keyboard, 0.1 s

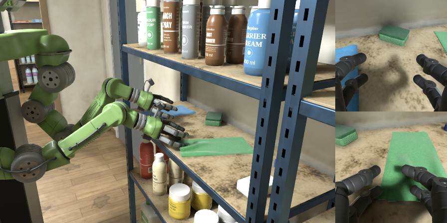R 49 425 906, 89 42 18, 21 -2 -98, 30, tips 18 -23 147, 18 23 146, -18 38 146, -18 -22 147. L 12 383 1086, 90 41 15, 17 0 -99, 75, tips 18 45 146, 18 -46 147, -18 -46 146, -18 45 147. Camera 452, 0 34 94, 100 0 0

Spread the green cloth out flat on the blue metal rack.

R> r3 s1 i3 j1
